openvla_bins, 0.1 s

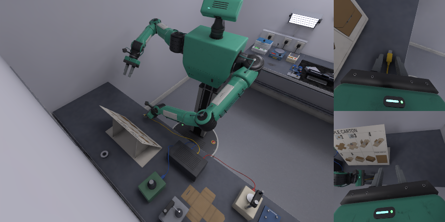R -288 -266 1152, -38 91 14, -84 -41 35, 36. L -164 30 1295, -57 22 79, 53 -64 56, 36. Base. Camera 1879, 1 -66 -75

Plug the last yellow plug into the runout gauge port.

128 128 128 128 128 128 83 127 130 131 128 128 128 83 128 128 128
